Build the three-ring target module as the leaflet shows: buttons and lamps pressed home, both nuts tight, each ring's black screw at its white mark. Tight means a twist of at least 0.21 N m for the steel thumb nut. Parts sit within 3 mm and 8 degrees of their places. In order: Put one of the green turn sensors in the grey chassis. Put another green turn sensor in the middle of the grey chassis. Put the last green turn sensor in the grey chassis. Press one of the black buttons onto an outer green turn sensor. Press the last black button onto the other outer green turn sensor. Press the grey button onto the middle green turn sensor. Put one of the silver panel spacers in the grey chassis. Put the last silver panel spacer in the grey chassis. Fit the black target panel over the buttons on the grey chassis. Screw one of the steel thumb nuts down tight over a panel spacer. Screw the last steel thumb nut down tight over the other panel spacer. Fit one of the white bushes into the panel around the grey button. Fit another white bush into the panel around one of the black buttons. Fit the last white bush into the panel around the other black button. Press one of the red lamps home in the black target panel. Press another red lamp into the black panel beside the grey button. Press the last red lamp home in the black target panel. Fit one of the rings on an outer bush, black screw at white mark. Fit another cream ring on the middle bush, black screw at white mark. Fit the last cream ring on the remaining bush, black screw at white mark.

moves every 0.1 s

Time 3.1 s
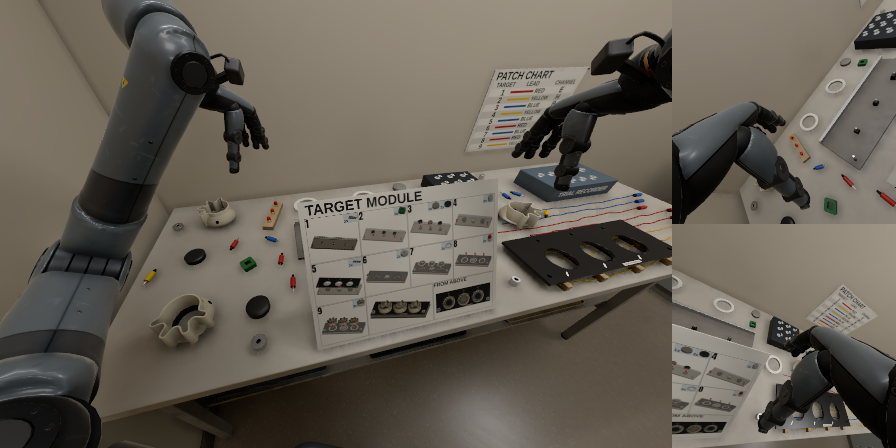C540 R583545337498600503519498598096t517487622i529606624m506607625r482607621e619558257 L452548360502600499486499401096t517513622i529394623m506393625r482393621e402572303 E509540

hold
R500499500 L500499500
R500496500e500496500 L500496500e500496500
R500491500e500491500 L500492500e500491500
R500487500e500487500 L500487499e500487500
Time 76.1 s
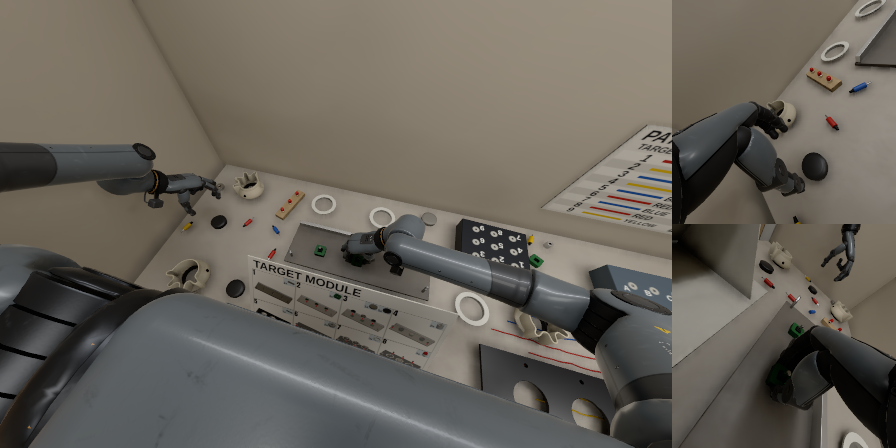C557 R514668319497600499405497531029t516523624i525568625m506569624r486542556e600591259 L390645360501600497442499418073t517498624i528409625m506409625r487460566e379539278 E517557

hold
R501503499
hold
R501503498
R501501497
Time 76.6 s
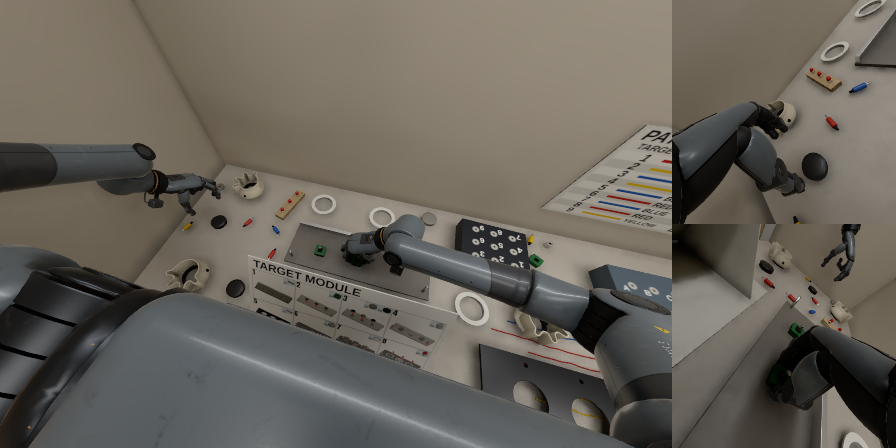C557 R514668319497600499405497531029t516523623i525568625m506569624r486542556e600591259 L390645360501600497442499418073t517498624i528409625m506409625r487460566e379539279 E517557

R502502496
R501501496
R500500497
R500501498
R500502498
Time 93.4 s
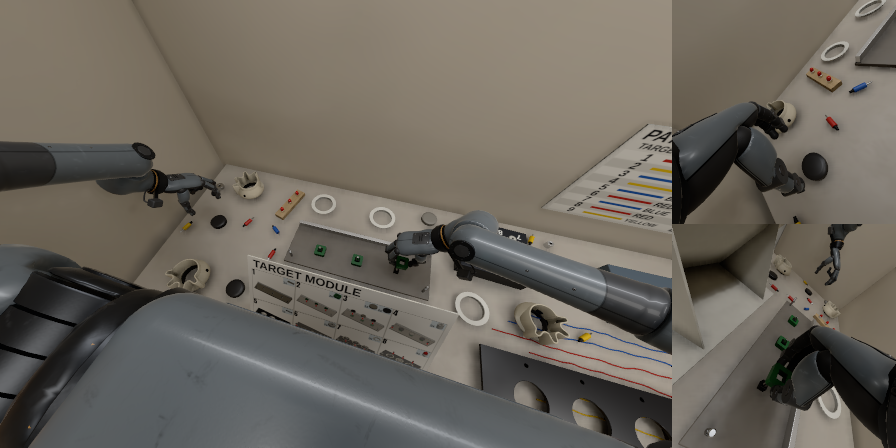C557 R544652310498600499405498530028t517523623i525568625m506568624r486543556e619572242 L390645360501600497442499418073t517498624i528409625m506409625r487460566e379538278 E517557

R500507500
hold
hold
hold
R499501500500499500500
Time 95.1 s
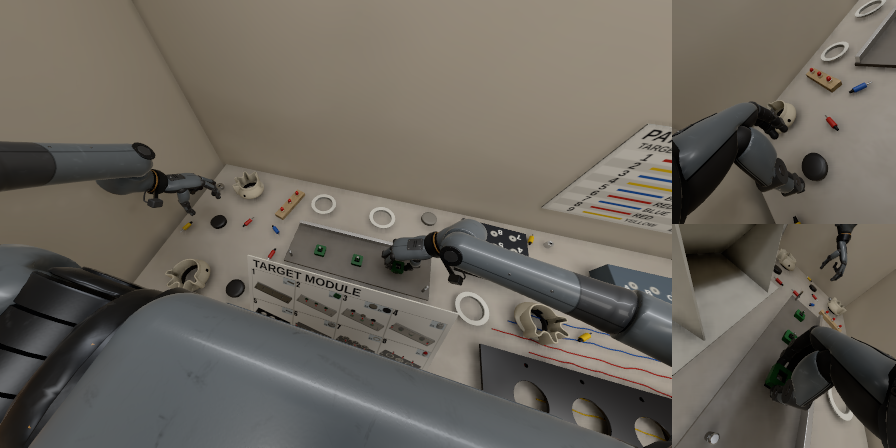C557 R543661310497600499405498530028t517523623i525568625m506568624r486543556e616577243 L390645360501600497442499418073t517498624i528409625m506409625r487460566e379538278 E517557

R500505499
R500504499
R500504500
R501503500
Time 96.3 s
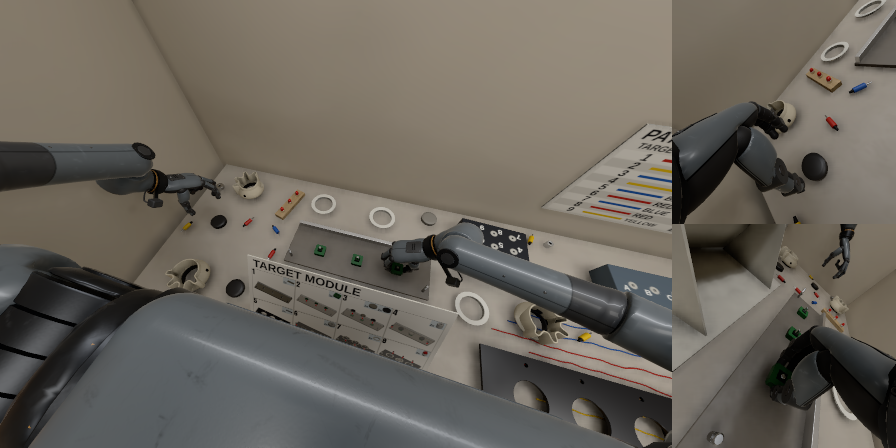C557 R543664310497600499405498530028t517523623i525568625m506568624r486543556e615579244 L390644360501600497442499418073t517498624i528409625m506409625r487460566e379538279 E517557

R500503500
R500502500
R500501500
R500501500
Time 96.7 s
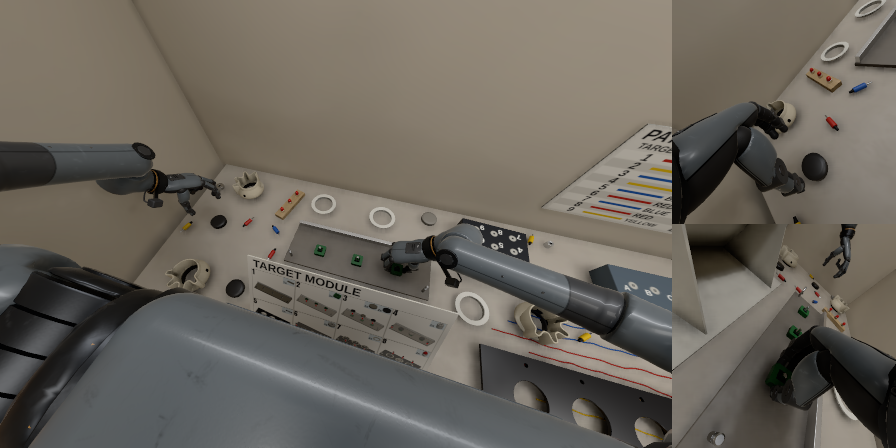C557 R543665310497600499405498530028t517523623i525568625m506568624r486543556e615579244 L390645360501600497442499418073t517498624i528409625m506409625r487460566e379538279 E517557

R499502500
R499503500
R500502500
R500502500
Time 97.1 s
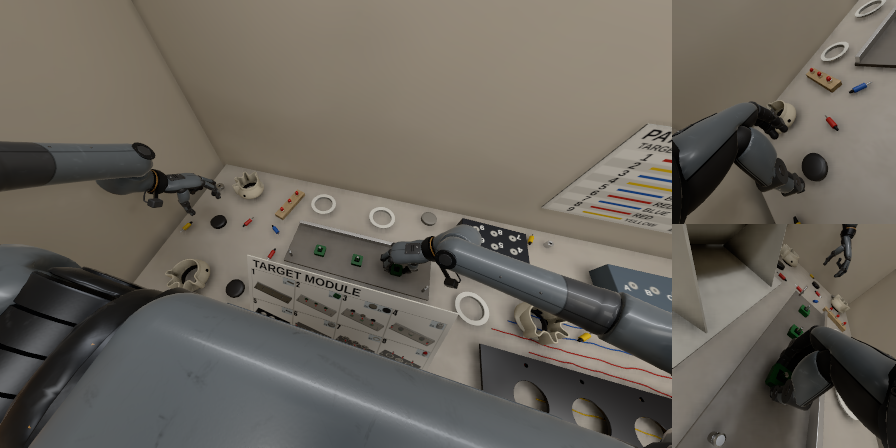C557 R543666310497600499405498530028t517523623i525568625m506568624r486543556e615580244 L389644360501600497442499418073t517498624i528409625m506409625r487460566e379538278 E517557

hold
R500501500
R500502500
hold
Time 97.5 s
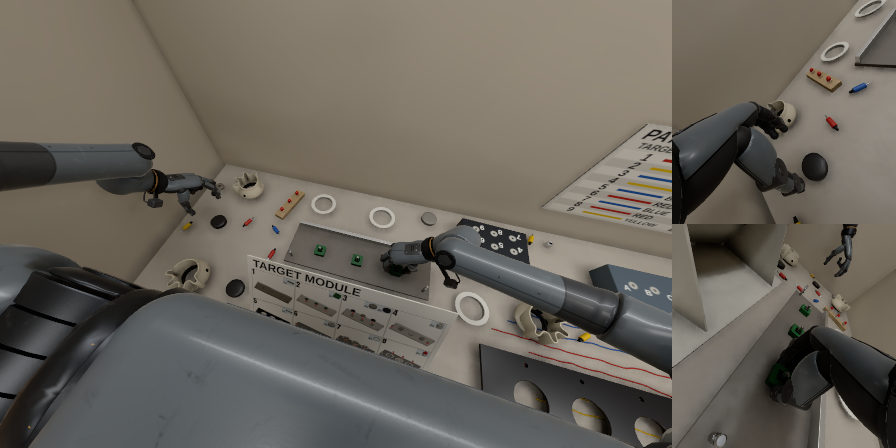C557 R543667310497600499405498530028t517523623i525568625m506568624r486543556e615580244 L389644360501600497442499418073t517498624i528409625m506409625r487460566e379538279 E517557

R500502500
hold
R500501500
R500501500
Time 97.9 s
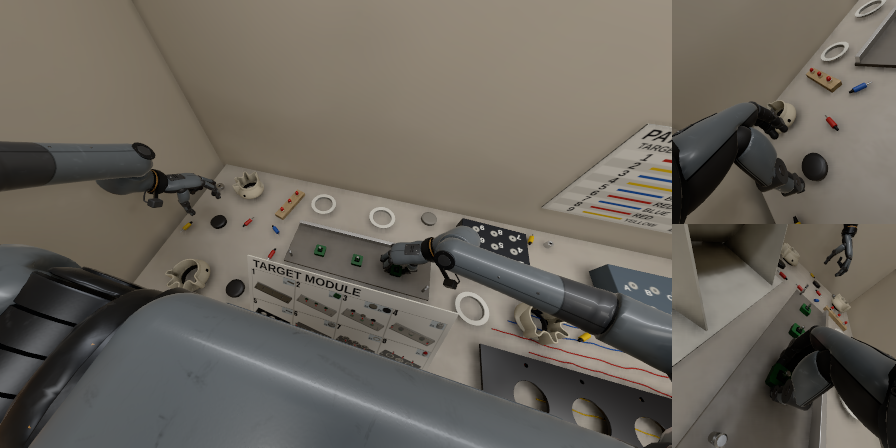C557 R543668310497600499405498530028t517523623i525568625m506568624r486543556e615581244 L390645360501600497442499418073t517498624i528409625m506409625r487460566e379538279 E517557

hold
R500501499
R499502499
hold
R500500500
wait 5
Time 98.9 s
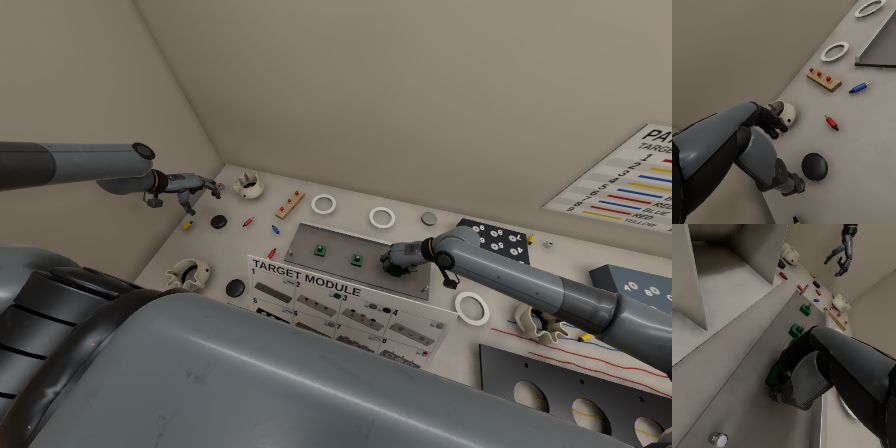C557 R543668310497600499405498530028t517523623i525568624m506568624r486543556e614581244 L390644360501600497442499418073t517498624i528409625m506409625r487460566e379538279 E517557

R500499500t501518496i499490498m500492498
Rt500508498i500496499m500496499
Rt500499500i500500499m500500499
Ri500501500m500501500
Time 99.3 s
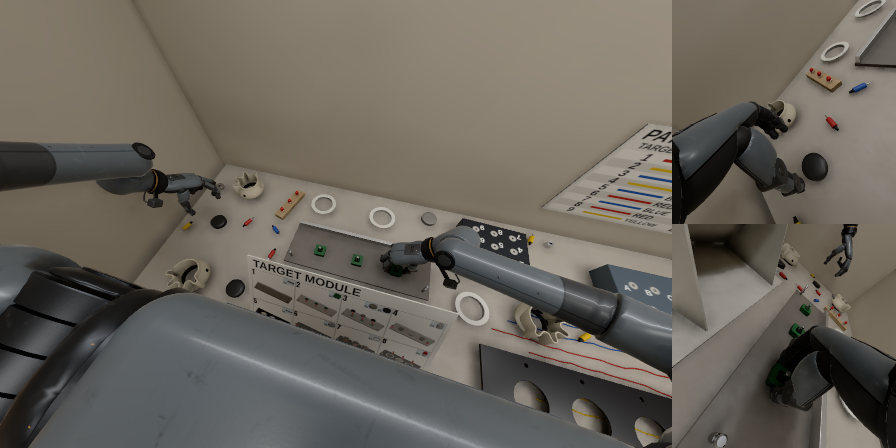C557 R543668310497600499405498530031t516521624i525569624m506569624r486543556e615581244 L390645360501600497442499418073t517498624i528409625m506409625r487460566e379538278 E517557

Rt501499500i500502500m500502500
Rt500499500i500502500m500502500
Rt500497500i500504500m500504500
Rt500491500i501510500m500510500r500498504
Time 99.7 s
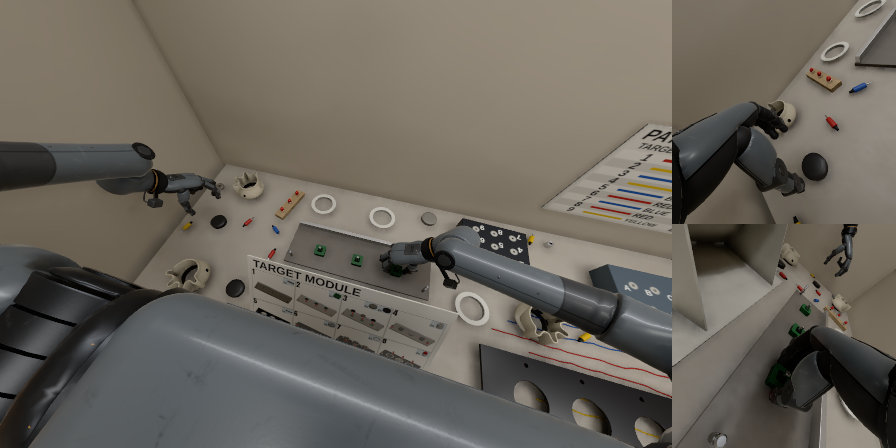C557 R543668310497600499405498530035t516520624i526571624m506571624r486543556e615581244 L390645360501600497442499418073t517498624i528409625m506409625r487460566e379538278 E517557

Ri501510500m500510500r500497506
Rt500495500r500498507
Rr500499506
R500498500i500501500m500501500r500500504
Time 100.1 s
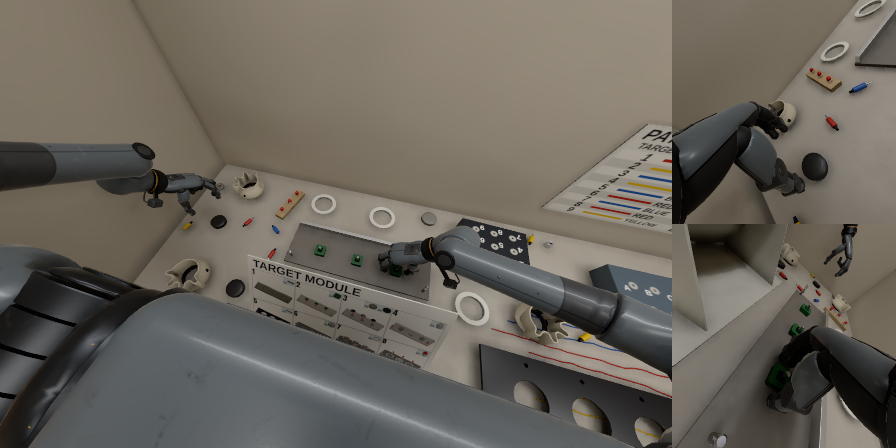C557 R543667310497600499405498530052t516512624i527581624m506581625r487540564e615581244 L390645360501600497442499418073t517498624i528409625m506409625r487460566e379538279 E517557

R500491500t500494500i501506500m500506500r500500503
R500482501t500491500i501509500m500509500
R501472501
R502467503500501501500
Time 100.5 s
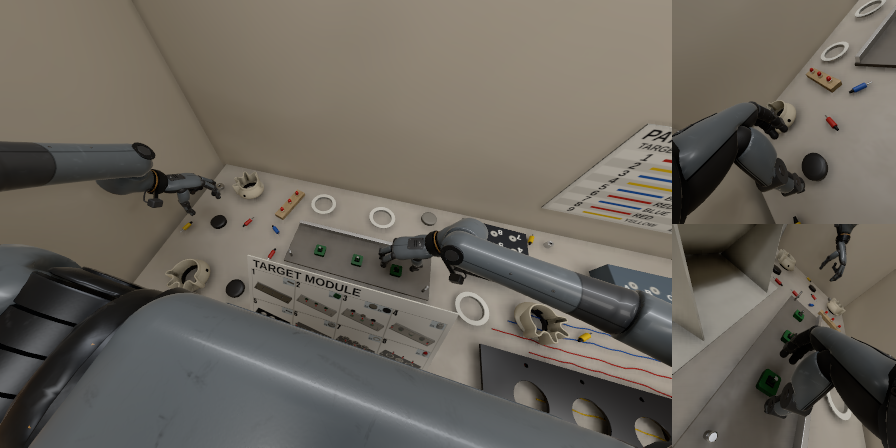C557 R544660311497600499405498530067t516505624i527589624m506589625r487540566e616577243 L390645360501600497442499418073t517498624i528409625m506409625r487460566e379538278 E517557

R507473509500504501500
R514481517499507500500
R520489526499510500500
R525496532500513500500
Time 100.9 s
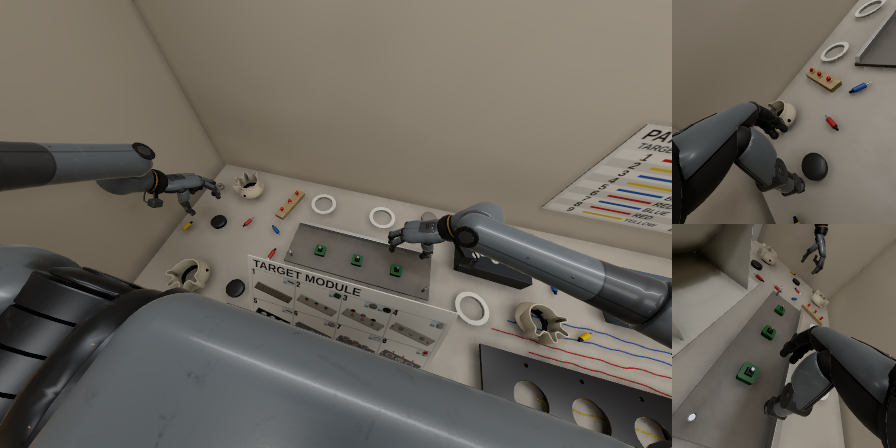C557 R550651320497600499409497542070t516504624i527590624m506590625r487540567e618573243 L390645360501600497442499418073t517498624i528409625m506409625r487460566e379538279 E517557

R526499534500514500500
R526499534500513500500
R526498534501513500500e497499511
R527497534501514500500
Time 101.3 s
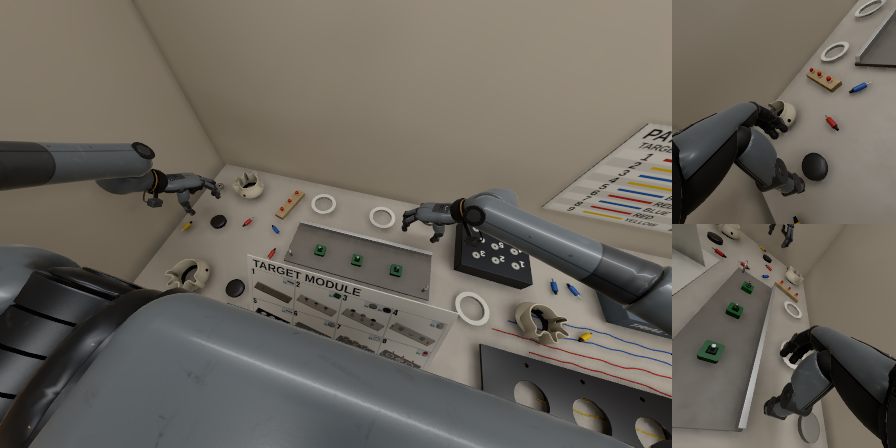C557 R560650333496600499418497558070t516503624i527590624m506590625r487540567e617573247 L390644360501600497442499418073t517498624i528409625m506409625r487460566e379538279 E517557

R527497535500514500500
R526497535500513500500
R526498535501514499500
R525500534501514499500
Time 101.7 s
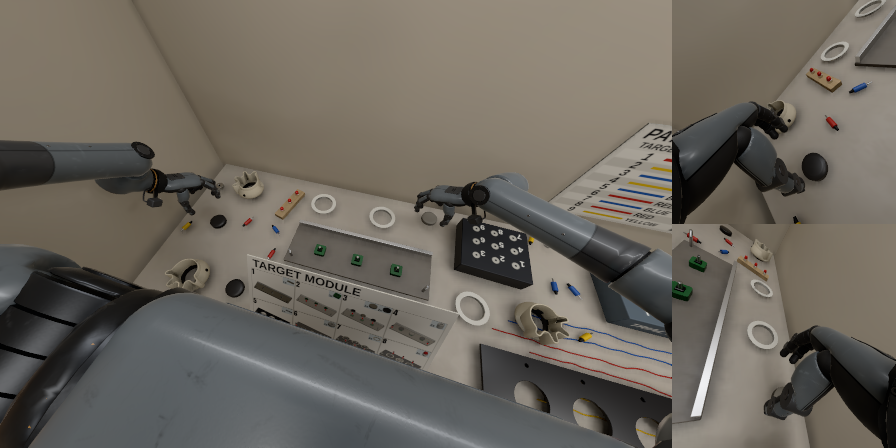C557 R573649351496600500434497575070t516503624i527590624m506590625r487540567e614574253 L390644360501600497442499418073t517498624i528409625m506409625r487460566e379538278 E517557

R522500530501512500500
R518500524500510500500
R513500517500507499500
R509499512501505499500e496497507
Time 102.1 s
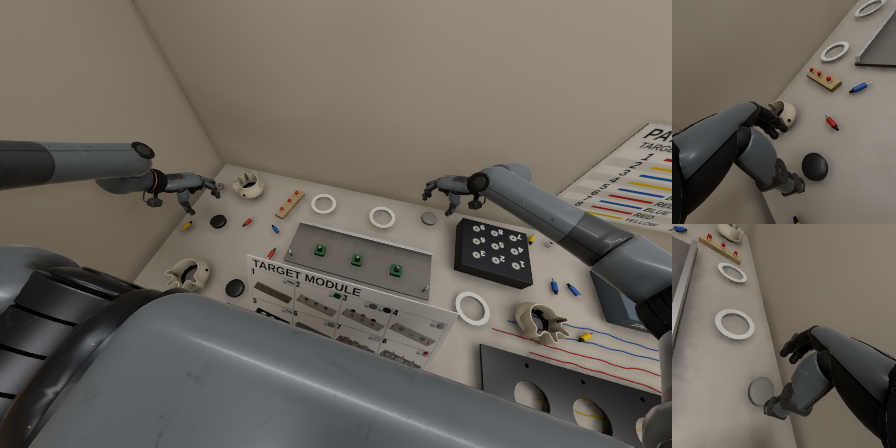C557 R580649361496600501445497583070t516503624i527590624m506590625r487540567e610575259 L390644360501600497442499418073t517498624i528409625m506409625r487460566e379538278 E517557

R505500505
R502500501
hold
hold
L500507499t500499500i500501500m500501500
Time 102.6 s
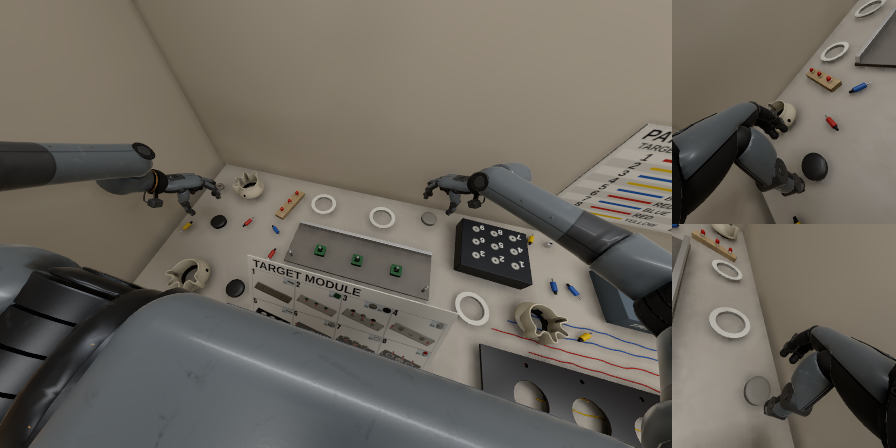C557 R581649362496600501446497584070t516503624i527590624m506590625r487540567e609575260 L390644360501600497442499418073t517498624i528409625m506409625r487460566e379538279 E517557

L500515499t500493500i500504500m500504500r500500499
L500524499t500499500i500501500m500501500r500500501
L500530499t500492500i500505500m500505500r500500499
L502530499t500502500i500499500m500499500r500500501
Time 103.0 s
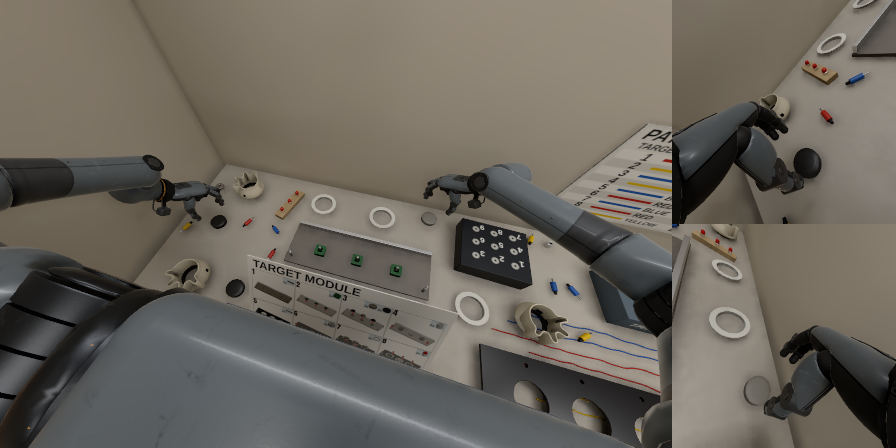C557 R581649362497600501446497584070t516503624i527590624m506590625r487540567e609575260 L390654360501600497442498418066t517494624i527411625m506411625r487460566e378547279 E517557

L502523500501500500500
L501516499
L500511498
L500506499
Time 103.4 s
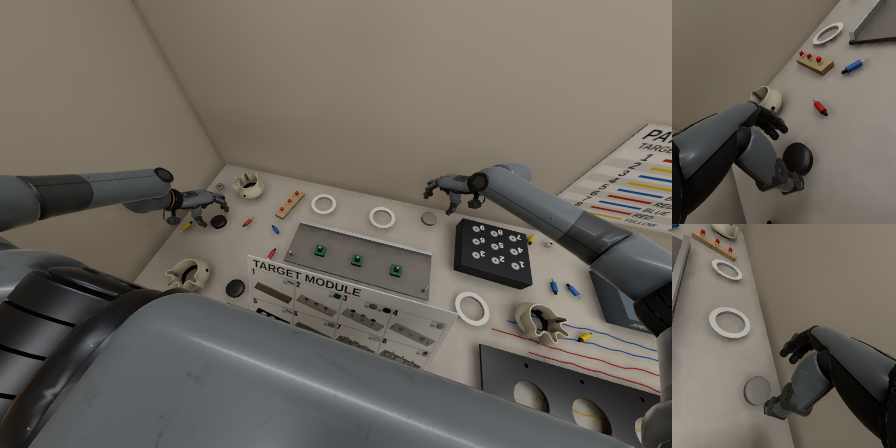C557 R581649361497600501446497584070t516503624i527590624m506590625r487540567e609575260 L390663359502600498442499418069t516496624i527410625m506410625r487460567e378554280 E517557

hold
hold
hold
L500500500
L500502500
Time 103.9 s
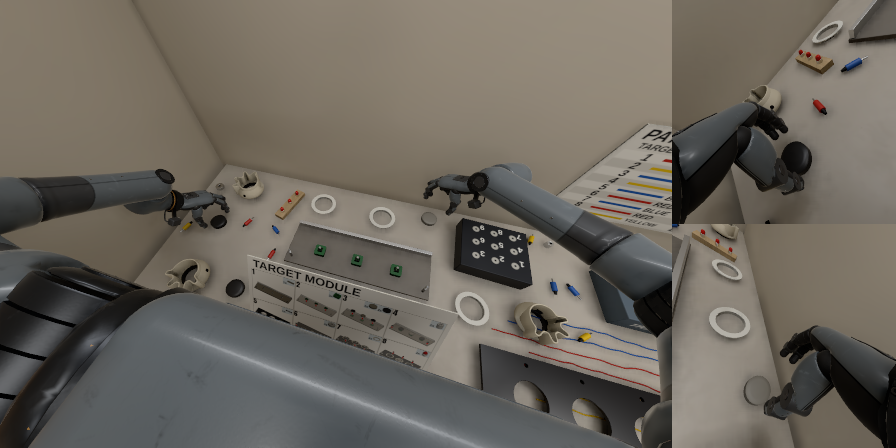C557 R581649361497600501446497584070t516503624i527590624m506590625r487540567e609575260 L390663360501600498442499418069t516496624i527410625m506410625r487460567e378554280 E517557

L500504500
L500505500
L499505501
L499506501
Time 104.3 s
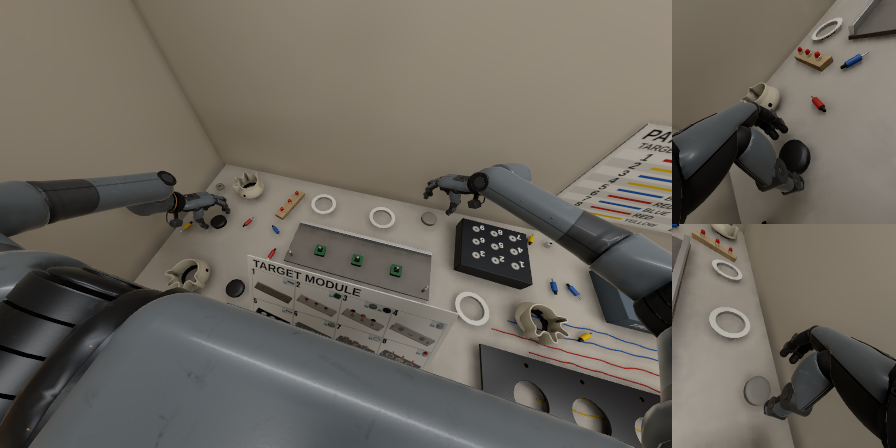C557 R581649361497600501446497584070t516503624i527590624m506590625r487540567e609575260 L390665360501600498442499418069t516496624i527410625m506410625r487460567e378556280 E517557

L500506500
L500505500
L499505500
L499505500
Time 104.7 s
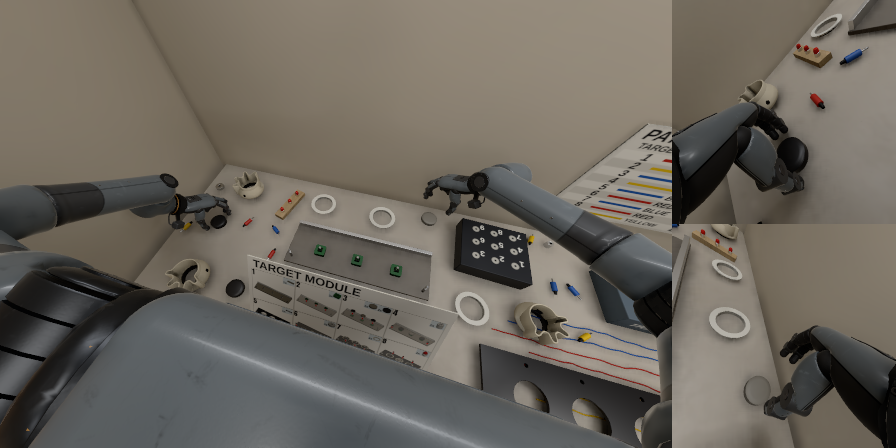C557 R581649361497600501446497584070t516503624i527590624m506590625r487540567e609575260 L390668360501600498442499418069t516496624i527410625m506410625r487460567e378559280 E517557

L500505500
L500503500
L499502500
hold
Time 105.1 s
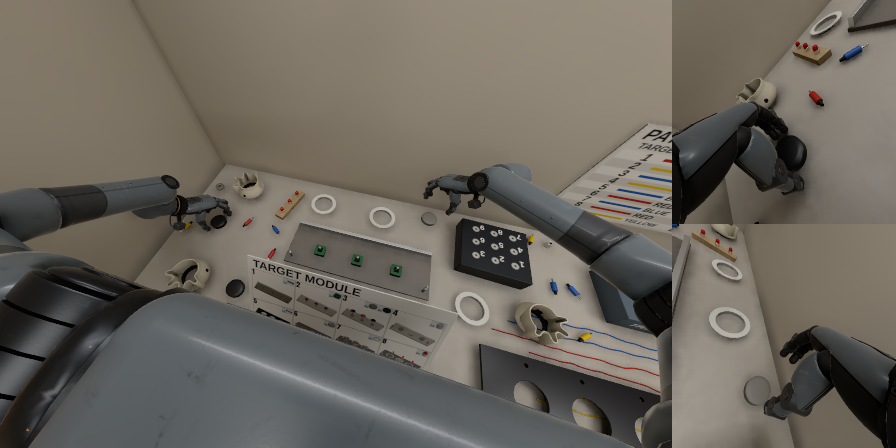C557 R581649361497600501446497584070t516503624i527590624m506590625r487540567e609575260 L390669360502600498442499418069t516496624i527410625m506410625r487460567e379561280 E517557

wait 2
Lt500497500i500505500m500505500
hold
Lt500497500m500505500
Lt500497500i500505500m500505500
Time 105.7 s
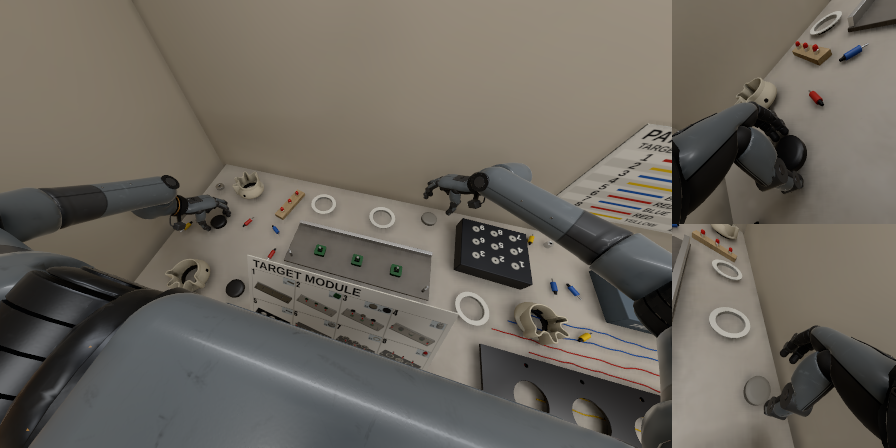C557 R581649361497600501446497584070t516503624i527590624m506590625r487540567e609575260 L389669360501600498442499418062t517493624i527415625m506415625r487460567e379561280 E517557

Lt500497500i500505500m500505500
Lt500497500i500505500m500505500
Lt500497500i500505500m500505500
Lt500497500i500505500m500505500
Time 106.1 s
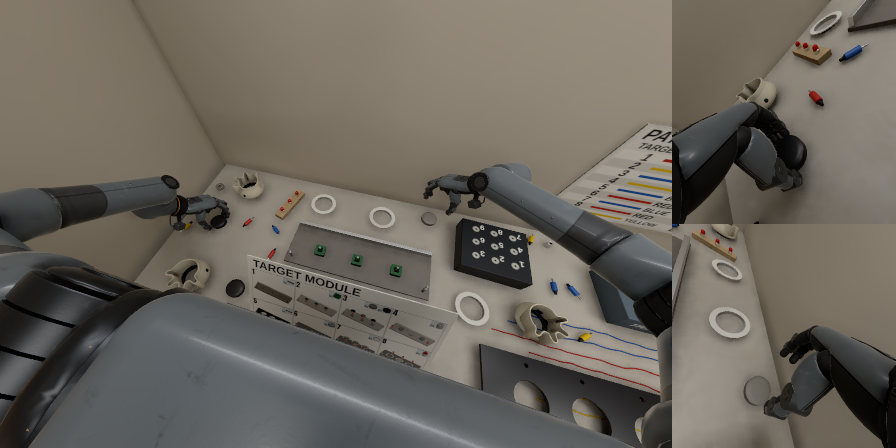C557 R581649361497600501446497584070t516503624i527590624m506590625r487540567e609575260 L389669360501600498442499418053t517490624i527421625m506421625r487460567e379561280 E517557

Lt500497500i500505500m500505500
Lt500501500i500501500m500505500
Li500499500m500505500
Lt501490499i500505499m500504499r500500499
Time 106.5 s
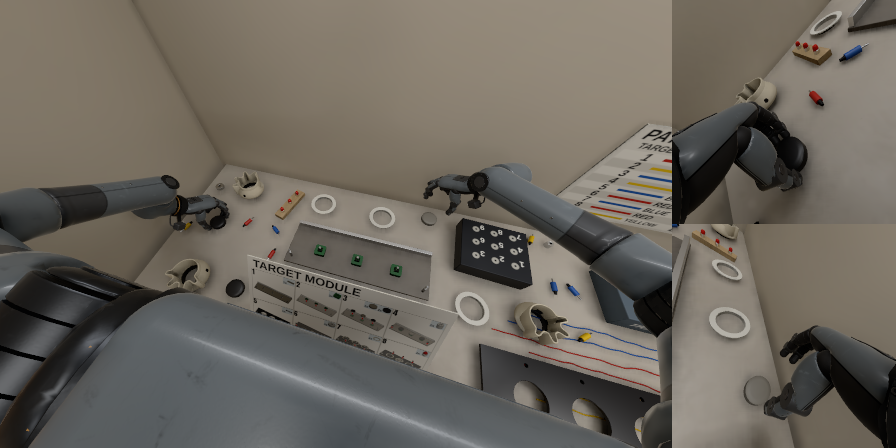C557 R581649361497600501446497584070t516503624i527590624m506590625r487540567e609575260 L389669360501600498442499418050t517491624i526423625m506426625r487460567e379561280 E517557

Lt502476497i499511498m500508497r500500497
Lt502465493i499516497m500513495
Lt502468493r500500497
Lt503467492i499518496m500516495r500500497
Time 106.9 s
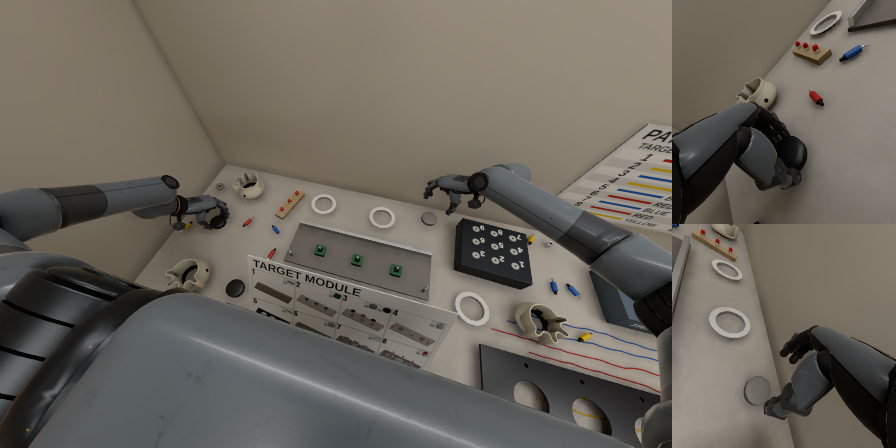C557 R581649361497600501446497584070t516503624i527590624m506590625r487540567e609575260 L389669360501600498442499418046t516487624i526424624m506426624r487460564e379561280 E517557

Lr500500497
Lr500500497
hold
L500496500r500500497
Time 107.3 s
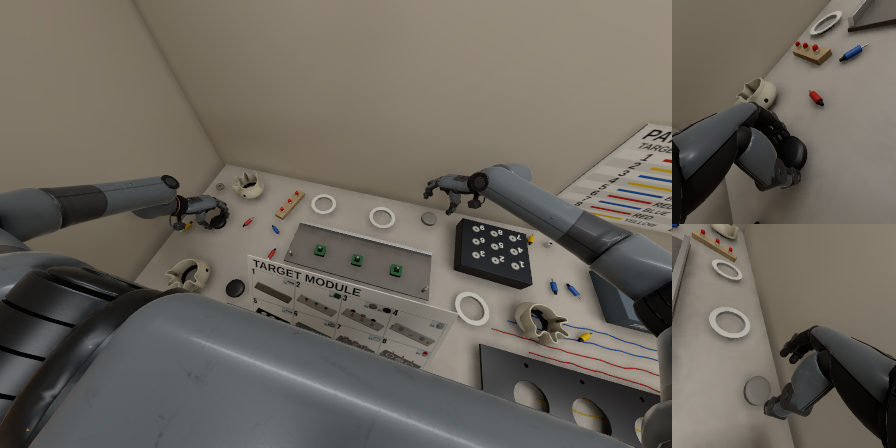C557 R581649361497600501446497584070t516503624i527590624m506590625r487540567e609575260 L389669360501600498442499418045t516487623i526424624m506426624r487460560e379561280 E517557

L501486500
L501474500
L502464500r500499499
L507461499500502499500
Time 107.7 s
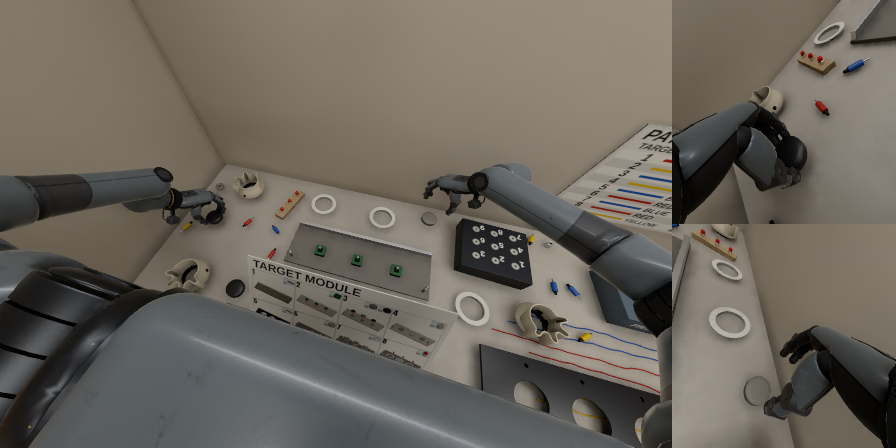C557 R581649361497600501446497584070t516503624i527590624m506590625r487540567e610575260 L390662360501600498442499418045t516487623i526424624m506426624r487460558e378551279 E517557

L514467495500505499500
L522478492500509500500t504468493r500499499
L532490489499513500500
L539497487499515500500
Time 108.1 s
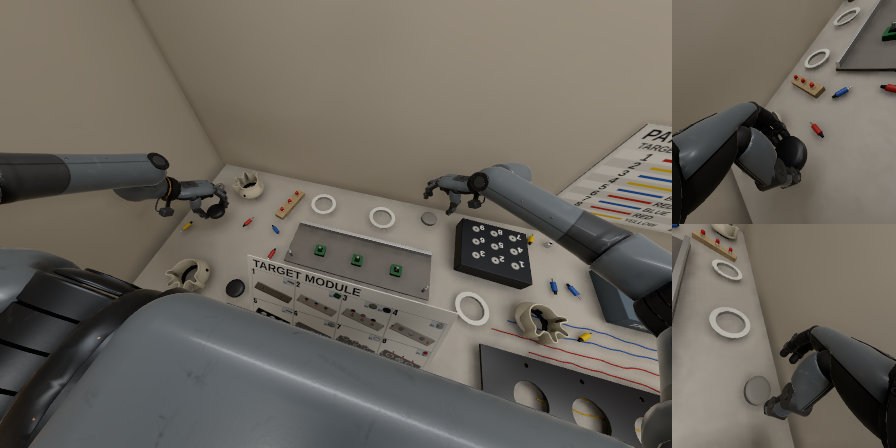C557 R581649362497600501446497584070t516503624i527590624m506590625r487540567e609575260 L399649357501600498432499426045t516487624i526424624m506426624r487458557e378541278 E517557

L541498487500515499500
L541499486500515499500e502498504
L541499486500515500500
L541499487500515500500
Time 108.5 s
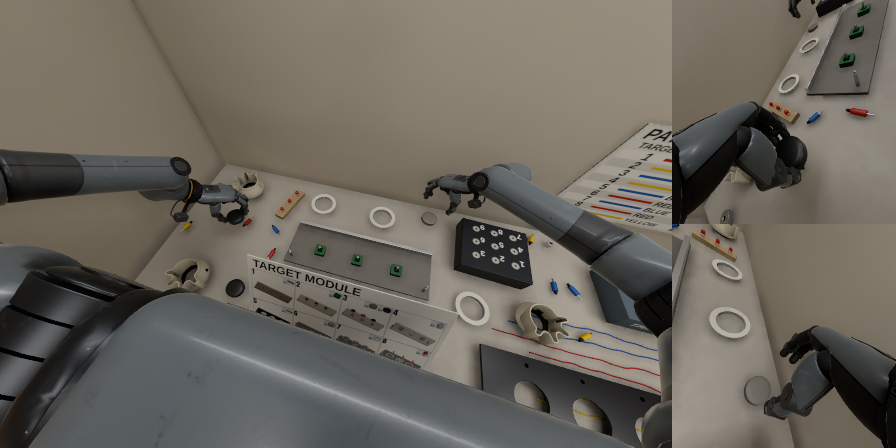C557 R581649361497600501446497584070t516503624i527590624m506590625r487540567e610575260 L417648351501600498417499444045t517487624i526424624m506426624r487458557e379540279 E517557

L541500487499515499500
L542500487499516499500
L542500487500515500500
L543499487500515500500
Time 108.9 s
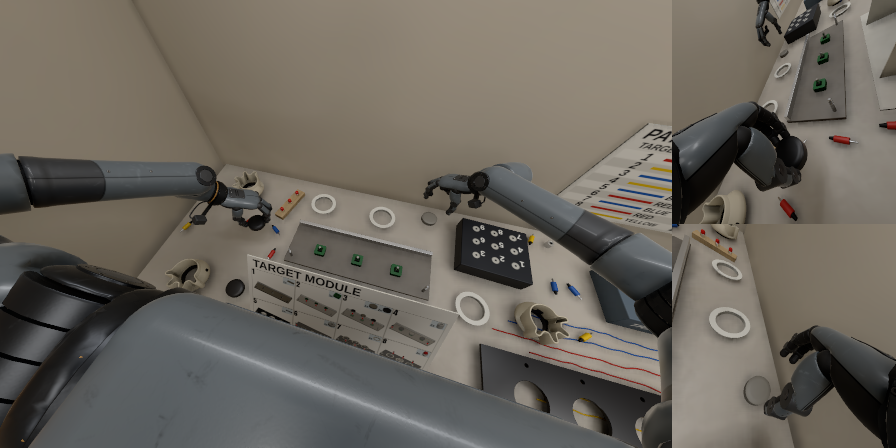C557 R581649361497600501446497584070t516503624i527590624m506590625r487540567e610575260 L436648345500600497406499465045t517487624i526424624m506426624r487458557e379545281 E517557

L542499487500515500500
L541499487500515499500
L541498487500515499500
L541498487501515500500
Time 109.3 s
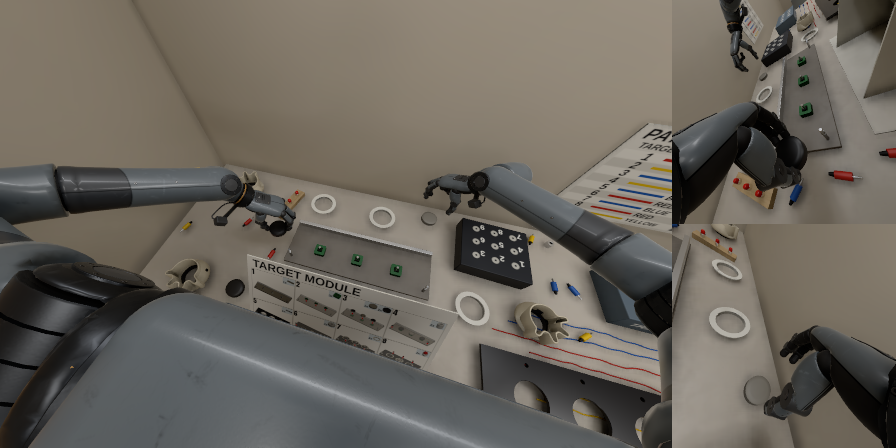C557 R581649362497600501446497584070t516503624i527590624m506590625r487540567e609575260 L454648340500600497401500488045t517487624i526424624m506426624r487458557e380553285 E517557

L541499487501516500500e509521515
L541500487500516500500
L542500487500515500500
L540500487500514499500
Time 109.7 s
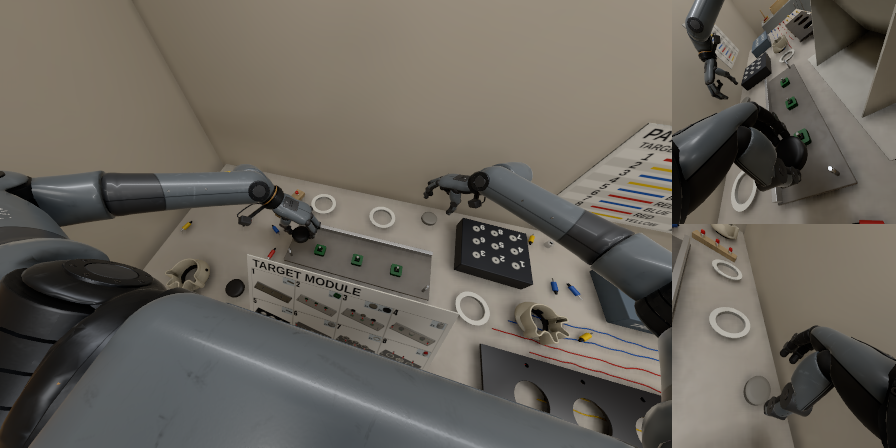C557 R581649361497600501446497584070t516503624i527590624m506590625r487540567e610574260 L472648334499600497401499512045t517487624i526424624m506426624r487458557e385563292 E517557

L533500490500512499500
L525502492500509500500
L515504494500505500500
L507504497500502500500
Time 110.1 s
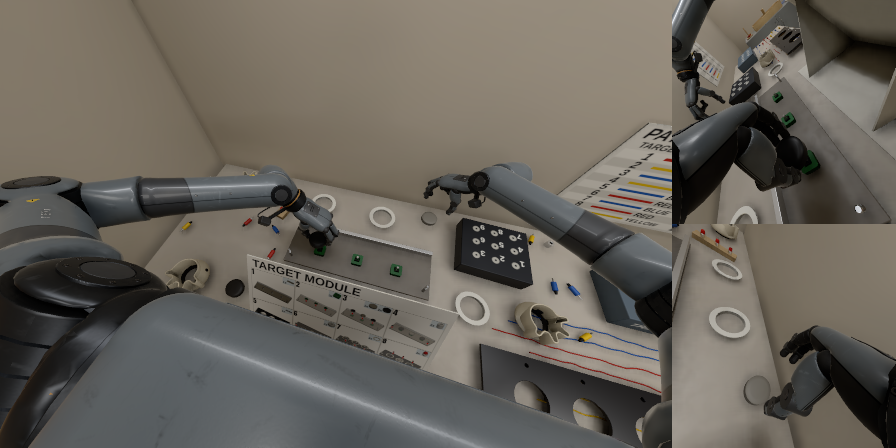C557 R581649361497600501446497584070t516503624i527590624m506590625r487540567e609574260 L484649330499600497403499525045t517487624i526424624m506426624r487458557e390571297 E517557

hold
L500501500
hold
hold
L500500500
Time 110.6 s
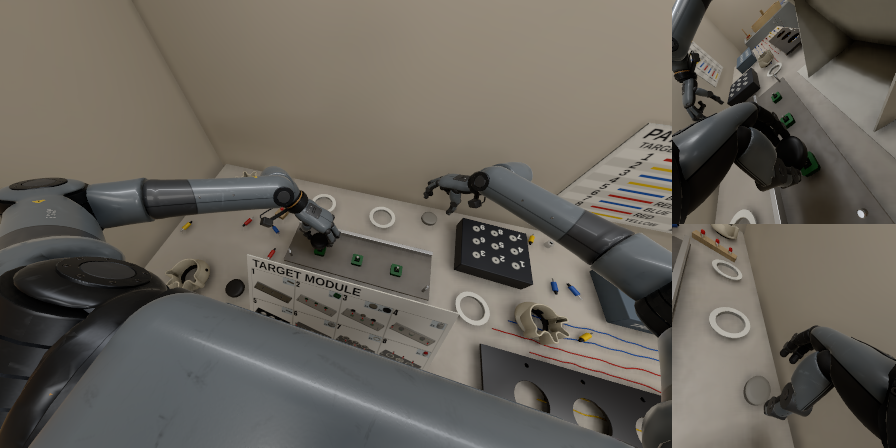C557 R581649361497600501446497584070t516503624i527590624m506590625r487540567e610574260 L484650330499600497403499526045t517487624i526424624m506426624r487458557e391572297 E517557

L499502500
L499505500
L499506500
L500505500
